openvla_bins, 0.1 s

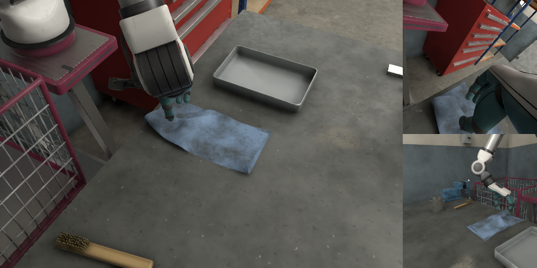R -61 -55 746, 0 63 78, 6 -77 63, 33, tips 16 25 123, 21 72 125, 4 75 125, -12 75 122. Camera 578, 0 -66 -75

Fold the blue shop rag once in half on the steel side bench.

129 131 132 128 128 128 105 128 128 128 127 128 128 128 128 128 128 128 128
